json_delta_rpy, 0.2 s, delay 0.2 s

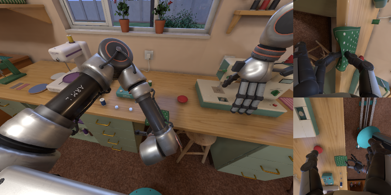R 476 -262 456, 0 0 -100, -100 0 0, 126, tips 0 -75 145, 23 74 146, 0 74 147, -23 74 147. L 451 19 203, 82 0 -57, 57 -1 82, 3, tips 0 14 145, 23 -93 137, 0 -6 144, -23 -92 137. Base. Camera 131 15 714, 72 14 -68, 18 -98 0

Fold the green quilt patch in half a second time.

{"left": {"position": {"x": -0.3, "y": -0.1, "z": 1.7}, "grip": 0.00, "index": {"index_x": 0.0, "index_y": 3.1, "index_z": 1.9}}}
